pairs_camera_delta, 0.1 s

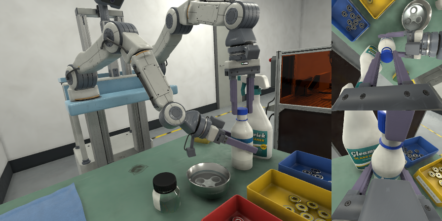R 243 101 542, 92 35 15, 6 24 -97, 59. L 217 -3 512, 11 97 23, -99 10 3, 30. Camera 321, -11 -97 -23

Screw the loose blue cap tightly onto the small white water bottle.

R: position x=+0 y=+0 z=+0 grip=-10 | L: position x=+0 y=+3 z=+1 grip=-30
